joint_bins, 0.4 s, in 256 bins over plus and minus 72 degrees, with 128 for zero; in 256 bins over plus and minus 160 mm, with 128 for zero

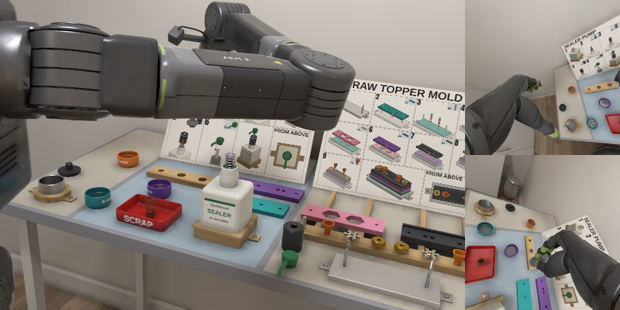R joints 73 69 -62 102 88 -65 -5, 492 -319 230, 1 0 -100, 82 57 0, 2, tips 16 36 124, 24 52 126, 6 55 125, -10 43 56, -22 42 51. L joints 103 -8 -50 68 46 -115 57, 498 -81 471, -1 0 -100, -100 0 1, 96, tips 15 12 123, 21 -106 124, 4 -106 125, -13 -107 122, -28 -104 102. Torso joints 316. Camera -523 -413 516, 93 0 -36, 2 -100 5

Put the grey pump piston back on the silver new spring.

124 149 133 141 141 129 121 0 128 128 128 128 128 128 128 128 128 128 128 128 128 128 128 128 128 128 128 128 128 128 255 128 128 128 128 128 128 128 128 128 128 128 128 128 128 128 128
